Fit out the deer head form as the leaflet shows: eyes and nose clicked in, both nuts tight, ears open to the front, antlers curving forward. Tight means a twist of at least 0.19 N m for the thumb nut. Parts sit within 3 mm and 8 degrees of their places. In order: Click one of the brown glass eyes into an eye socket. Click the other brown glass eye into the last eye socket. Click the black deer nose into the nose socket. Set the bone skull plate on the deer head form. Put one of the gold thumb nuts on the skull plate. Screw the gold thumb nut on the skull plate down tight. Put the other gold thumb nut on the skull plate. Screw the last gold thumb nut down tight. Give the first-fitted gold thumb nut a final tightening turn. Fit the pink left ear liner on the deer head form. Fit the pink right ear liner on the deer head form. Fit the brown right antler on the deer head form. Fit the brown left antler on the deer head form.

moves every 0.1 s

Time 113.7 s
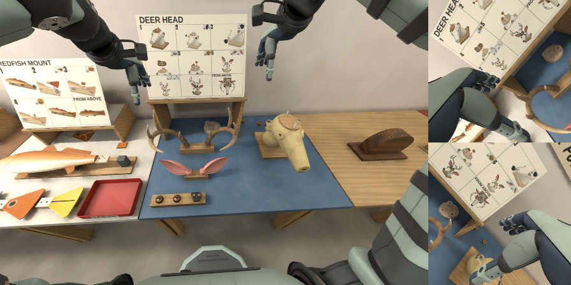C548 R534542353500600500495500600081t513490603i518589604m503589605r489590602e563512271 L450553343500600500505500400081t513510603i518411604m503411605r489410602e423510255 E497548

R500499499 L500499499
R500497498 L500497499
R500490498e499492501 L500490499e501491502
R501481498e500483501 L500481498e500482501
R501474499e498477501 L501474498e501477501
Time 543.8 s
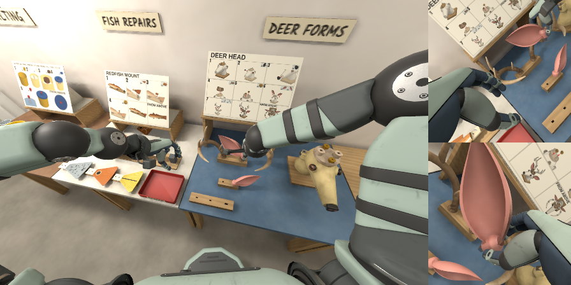C548 R533623340500600500522500598019t513523604i520555605m505554605r492536547e561524288 L466602318524597490462500408041t513487605i520434605m505434605r492466555e390537260 E497548

R526473494
R529473493
R529474493
R530477493
R531484497501499500500
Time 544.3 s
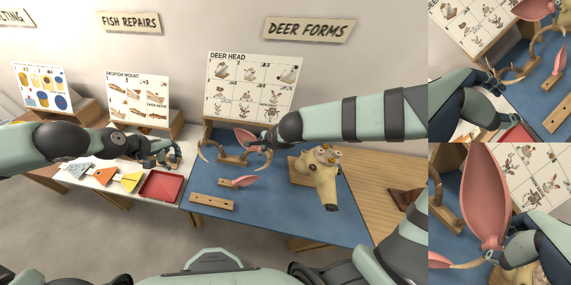C548 R548610337500600500522500598019t513523604i520555605m505554605r492536547e576518275 L466602318524597490462500408041t513487605i520434605m505434605r492466555e390537260 E497548

R534490501
R537495503501499501500
R538496503e535513485
R539497502502499500500
R539497502502499500500
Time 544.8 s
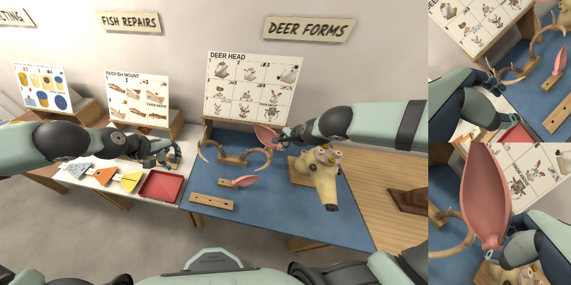C548 R567608339499600503520498598019t513523604i520555605m505554605r492536547e593522265 L465601318524597490462500408041t513487605i520434605m505434605r492466555e390537260 E497548

R538496502502499500500
R538496502502500500500
R537497503502500500500
R536499505
R534502511501499500500
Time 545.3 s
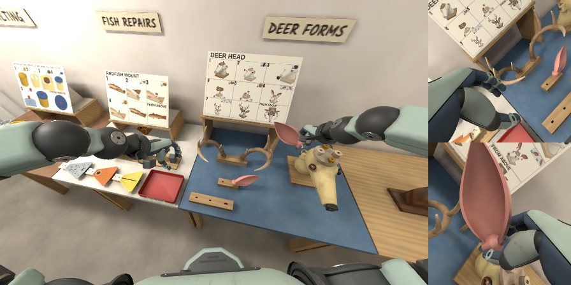C548 R585607341499600505519495598019t513523604i520555605m505554605r492536547e606530257 L465601318524597490462500408041t513487605i520434605m505434605r492466555e390537260 E497548

R532506516
R530509519
R529511519
R528510519
R529510519
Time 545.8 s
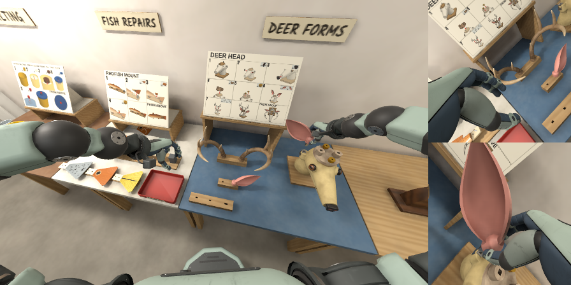C548 R601612351498600505518495598019t513523604i520555605m505554605r492536547e609536260 L465602318524597490462500408041t513487605i520434605m505434605r492466555e390537260 E497548

R528510519e503514516
R526512517
R521519514
R515526512
R509528508
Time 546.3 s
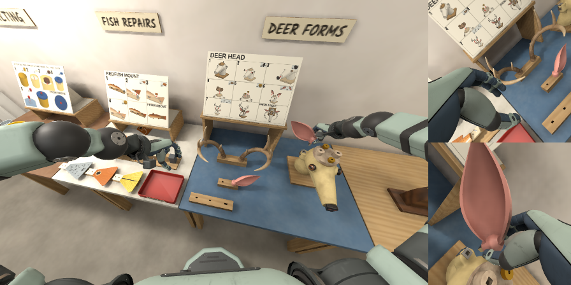C548 R614623360498600505518495598019t513523604i520555605m505554605r492536547e610544269 L465602318524597490462500408041t513487605i520434605m505434605r492466555e390537260 E497548

R506525506
R504520503
R503514502
R501507500
hold
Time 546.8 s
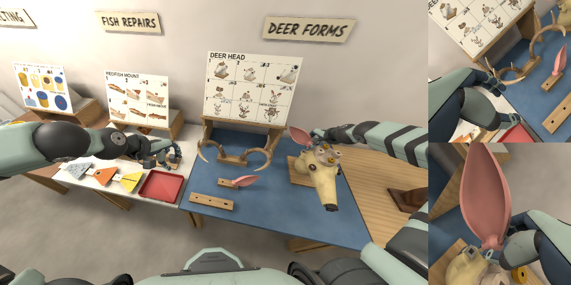C548 R616631362499600505518495598019t513523604i520555605m505554605r492536547e610549273 L465602318524597490462500408041t513487605i520434605m505434605r492466555e390537260 E497548

hold
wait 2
Rt502521493m499490495
R498498499
R497498499
hold
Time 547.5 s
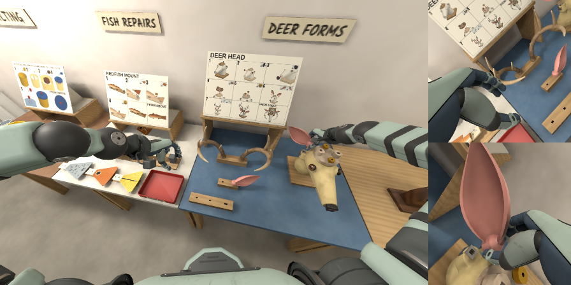C548 R615631362499600505518495598019t513523604i520555605m504554604r492536547e610549273 L465602318524597490462500408041t513487605i520434605m505434605r492466555e390537260 E497548

hold
hold
R499501498500500501500
R499503498500499502500
R500506497500498503500
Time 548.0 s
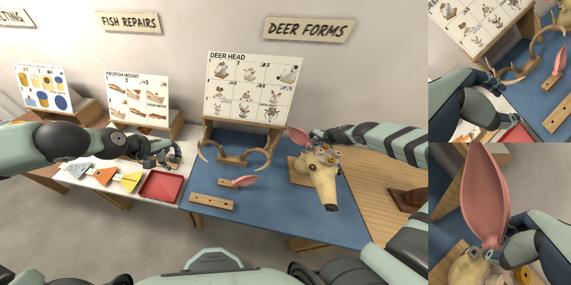C548 R615632362497600505517495598019t513523604i520555605m504553604r492536547e610549273 L465602318524597490462500408041t513487605i520434605m505434605r492466555e390537260 E497548

R500507497500498503500
R500507498500498503500
R499505499500498503500
hold
Rt501521493m501491496
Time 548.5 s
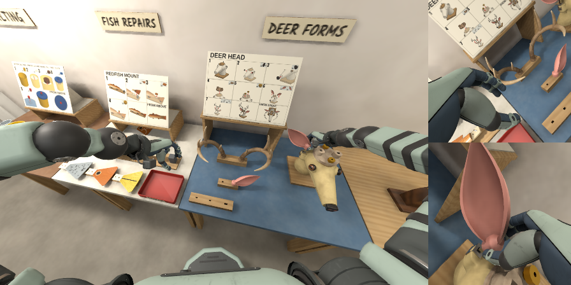C548 R615635362492600505515496599019t513523604i520555605m504553604r492536547e611552273 L465602318524597490462500408041t513487605i520434605m505434605r492466555e390537260 E497548

hold
hold
R499499498500501499500
R499500498500502499500
R499501498
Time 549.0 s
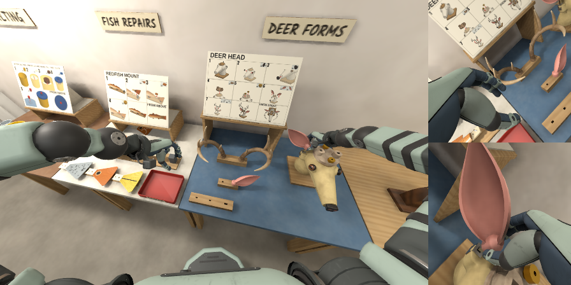C548 R615636362493600505517496599019t513523604i520555605m505554604r492536547e611552273 L465602318524597490462500408041t513487605i520434605m505434605r492466555e390537260 E497548

R499503498
R499504498
R499503498
R499504498
R499504498
